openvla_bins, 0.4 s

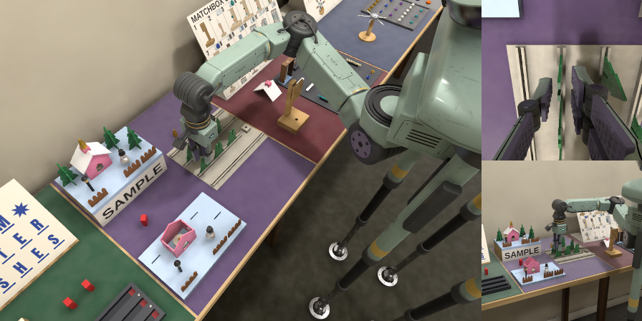R -107 -13 929, 0 58 82, -79 -51 35, 20. Base. Camera 827, 0 -58 -82

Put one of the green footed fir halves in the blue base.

128 136 139 128 128 128 43 128 128 128
